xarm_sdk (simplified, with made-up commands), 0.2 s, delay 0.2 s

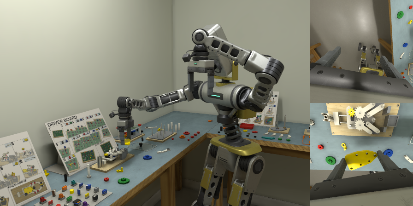R 530 -234 147, 0 0 -100, -71 -71 0, 85. L 402 236 462, 0 0 -100, 0 -100 0, 110. Base. Camera 1120 1125 629, -49 -85 -19, -87 50 -2
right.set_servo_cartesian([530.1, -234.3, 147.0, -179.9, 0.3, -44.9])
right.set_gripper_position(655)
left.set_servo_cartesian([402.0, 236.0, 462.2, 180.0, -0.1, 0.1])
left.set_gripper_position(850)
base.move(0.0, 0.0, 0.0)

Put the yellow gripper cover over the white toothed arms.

right.set_servo_cartesian([579.5, -312.8, 144.9, -180.1, 0.1, -63.2])
right.set_gripper_position(579)
left.set_servo_cartesian([401.9, 235.6, 462.5, 180.0, -0.1, 0.0])
base.move(0.0, -0.1, 0.0)
